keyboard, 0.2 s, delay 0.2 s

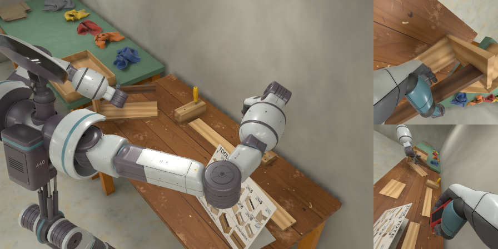R 261 1065 1219, 0 100 -1, -36 1 93, 34, tips 6 30 151, 30 80 153, 7 89 154. L -420 1328 1821, -9 0 100, 0 -100 0, 72, tips 21 -12 153, 30 -104 155, 6 -104 154. Base. Camera 1500, -1 66 75, 100 1 0

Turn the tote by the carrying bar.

R> x15
